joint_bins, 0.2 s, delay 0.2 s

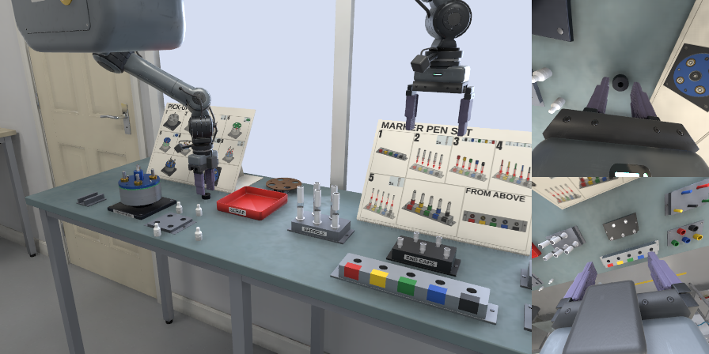R joints -44 121 17 102 -56 15 123, 434 -483 316, 0 0 -100, 0 -100 0, 94. L joints 55 36 -96 81 -58 -23 47, 420 215 34, 0 0 -100, 99 12 0, 40. Torso joints 655. Base. Camera -445 -729 496, 74 59 -32, 62 -79 -2

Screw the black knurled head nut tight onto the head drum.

128 128 128 128 128 128 128 255 127 126 127 124 130 129 126 108 128 128 128 128
